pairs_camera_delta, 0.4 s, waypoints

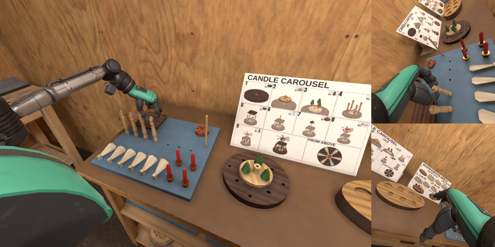R 547 156 41, 20 66 72, 56 -68 47, 96, tips 15 -12 123, 21 106 124, 4 106 125, -13 107 122, -28 104 102. L -137 -22 673, 5 81 59, -99 11 -6, 13, tips 15 -32 124, 24 -60 125, 7 -61 126, -10 -40 66, -21 -39 60. Base. Head 36 32. Camera 509, -5 -81 -58

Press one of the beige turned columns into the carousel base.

R: position x=+0 y=-1 z=+0 rotation rx=-0.2 ry=-0.1 rz=+0.4 | L: position x=+0 y=+0 z=+0 rotation rx=-0.4 ry=+0.4 rz=+0.4 grip=-13 thumb thumb_x=+1 thumb_y=-10 thumb_z=-2 index index_x=-1 index_y=+4 index_z=-1 middle middle_x=-1 middle_y=+3 middle_z=-1 ring ring_x=+0 ring_y=+0 ring_z=-5 little little_x=+1 little_y=-1 little_z=-5 | base forward=+0 left=+0 turn_left=+0.0
